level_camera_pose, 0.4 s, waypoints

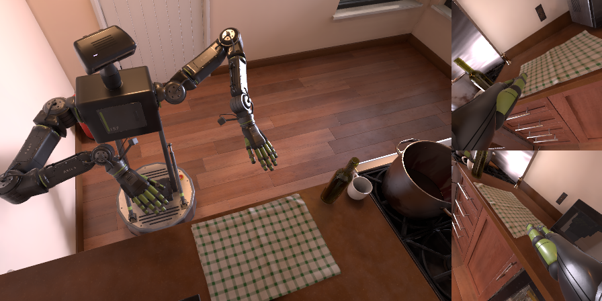R -248 940 461, 24 97 -6, 74 -22 -63, 29, tips 55 104 74, 27 143 96, 4 153 102, -18 145 97, -40 123 85. L 136 930 628, 5 97 -24, -57 22 79, 27, tips 56 -104 74, 26 -140 101, 4 -150 106, -18 -145 97, -40 -123 85. Camera 1946, 3 81 58, 100 -3 0
R438735365524597494574478437029t500500500i500500500m500500500r500500500l500500500 L534732407505597476443522579027t500500500i500500500m500500500r500500500l500500500

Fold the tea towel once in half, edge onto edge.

done
